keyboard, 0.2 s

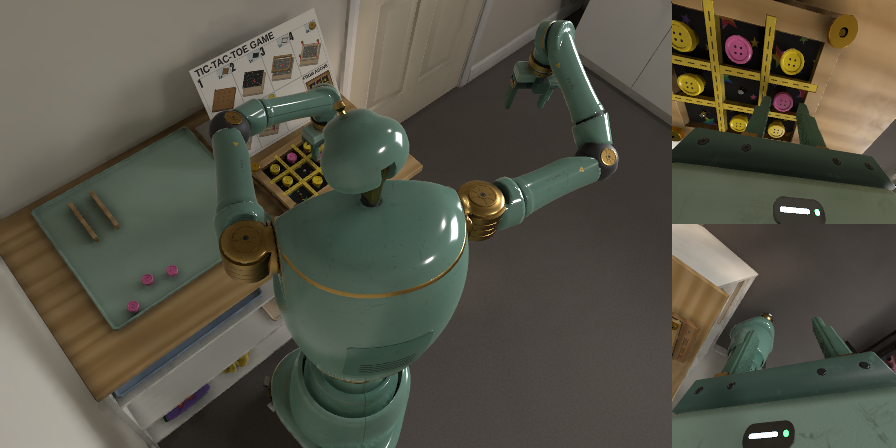R 538 1092 1056, 0 100 1, 100 0 6, 75. L 30 1317 1053, 0 100 0, 75 0 66, 37. Base. Camera 1386, 5 85 53, 100 -5 0

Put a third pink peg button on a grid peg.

L> a9 r12 s4 e1
